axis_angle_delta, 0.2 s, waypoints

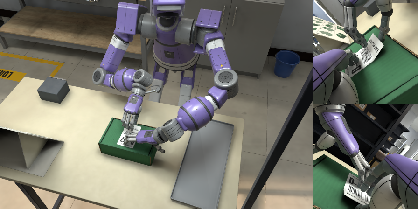R 500 -53 906, 42 -3 -91, 90 -8 42, 25, tips 15 27 124, 21 67 125, 4 66 125, -12 67 122. L 570 25 866, 3 -11 -99, 4 99 -11, 96, tips 15 36 107, 21 -129 107, 4 -131 108, -12 -131 105. Base. Camera 1225 287 1916, -64 -20 -74, -28 96 -2

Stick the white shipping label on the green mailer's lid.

right position: 0.1 0.0 -0.1; thumb: 0.0 0.0 0.0; index: 0.0 0.0 0.0; middle: 0.0 0.0 0.0; ring: 0.0 0.0 0.0
left position: 0.1 0.3 -0.9; rotation: 0.97 -0.06 0.23 2.8; gripper: 9.6; thumb: 0.0 0.0 0.0; index: 0.1 0.0 0.0; middle: -0.4 1.6 0.8; ring: 0.0 0.0 0.0
base: 0.0 0.0 0.0
